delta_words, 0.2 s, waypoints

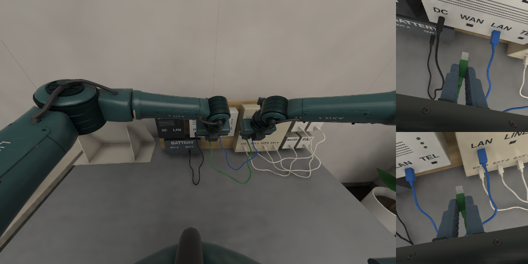R 202 343 431, -2 85 53, 100 0 4, 12. L 47 343 425, -2 86 51, 100 0 5, 12. Base. Camera 1334, 0 60 80, 100 0 0

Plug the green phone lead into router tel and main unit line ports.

R away 1 cw 1 close 12 L left 1 near 1 ccw 1 close 12 B500468501
